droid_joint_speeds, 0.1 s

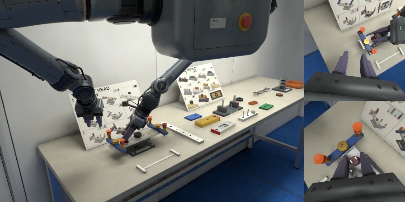R joints 63 5 -123 81 -12 -22 -98, 382 145 94, 21 56 -80, 94 -35 0, 32. L joints 83 88 -138 135 -7 -34 -105, 308 296 226, 47 -22 -86, -42 -91 0, 34. Torso joints 670. Base. Camera -585 478 618, 85 -42 -33, -45 -89 -3

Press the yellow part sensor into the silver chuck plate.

[0.39, 0.31, 0.20, 0.71, -0.37, -0.15, 0.23, 0.66, 0.00, -0.01, 0.00, 0.00, 0.00, 0.00, 0.00, 0.63, 0.000, 0.000, 0.000, 0.00]
